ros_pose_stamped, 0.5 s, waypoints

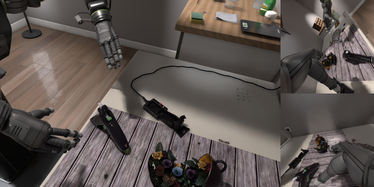R 452 -78 252, 15 74 -66, 93 -32 -15, 81, tips 13 -10 103, 18 89 104, 3 89 105, -11 90 102, -24 88 86. L 442 195 260, 35 1 -94, -45 88 -16, 81, tips 13 10 103, 18 -89 104, 3 -90 105, -11 -90 102, -24 -88 86. Camera 690 -278 617, -20 69 -69, 94 34 6
right_pose: {position: {x: 0.4516, y: -0.0783, z: 0.2519}, orientation: {x: -0.759, y: -0.504, z: -0.290, w: 0.292}}
right_gripper: {position: 0.0806}
right_thumb: {thumb_x: 0.0126, thumb_y: -0.0103, thumb_z: 0.1033}
right_index: {index_x: 0.0177, index_y: 0.0890, index_z: 0.1043}
right_middle: {middle_x: 0.0033, middle_y: 0.0895, middle_z: 0.1053}
right_ring: {ring_x: -0.0105, ring_y: 0.0899, ring_z: 0.1022}
right_little: {little_x: -0.0236, little_y: 0.0879, little_z: 0.0857}
left_pose: {position: {x: 0.4421, y: 0.1946, z: 0.2599}, orientation: {x: -0.241, y: 0.954, z: -0.039, w: 0.172}}
left_gripper: {position: 0.0806}
left_thumb: {thumb_x: 0.0126, thumb_y: 0.0104, thumb_z: 0.1033}
left_index: {index_x: 0.0177, index_y: -0.0891, index_z: 0.1042}
left_middle: {middle_x: 0.0034, middle_y: -0.0896, middle_z: 0.1052}
left_ring: {ring_x: -0.0105, ring_y: -0.0901, ring_z: 0.1021}
left_little: {little_x: -0.0237, little_y: -0.0879, little_z: 0.0857}

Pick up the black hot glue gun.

right_pose: {position: {x: 0.4095, y: -0.0463, z: 0.1784}, orientation: {x: -0.717, y: -0.339, z: -0.426, w: 0.435}}
right_thumb: {thumb_x: 0.0125, thumb_y: -0.0103, thumb_z: 0.1033}
left_pose: {position: {x: 0.4188, y: 0.1356, z: 0.2299}, orientation: {x: 0.062, y: 0.965, z: -0.058, w: 0.246}}
